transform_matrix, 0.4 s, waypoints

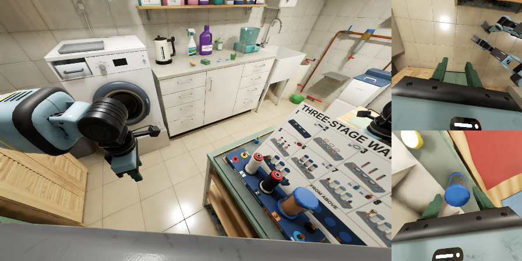R 466 -563 978, -1 -1 -100, 12 -99 1, 73. L 343 197 1015, 0 0 -100, -93 -37 0, 42. Base. Head 3 45. Camera 150 4 1395, 71 4 -71, 5 -100 0
right matrix: 0.993 0.117 -0.007 0.466 0.117 -0.993 -0.006 -0.563 -0.008 0.005 -1.000 0.978; gripper: 0.073
left matrix: 0.367 -0.930 0.002 0.343 -0.930 -0.367 0.000 0.197 0.001 -0.001 -1.000 1.015; gripper: 0.042
base: 0.000 0.000 0.000
head: 0.052 0.784

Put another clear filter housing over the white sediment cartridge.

right matrix: 0.993 0.117 -0.003 0.466 0.117 -0.993 -0.003 -0.562 -0.003 0.002 -1.000 0.972; gripper: 0.046
left matrix: 0.367 -0.930 0.002 0.343 -0.930 -0.367 -0.001 0.198 0.001 -0.002 -1.000 1.015
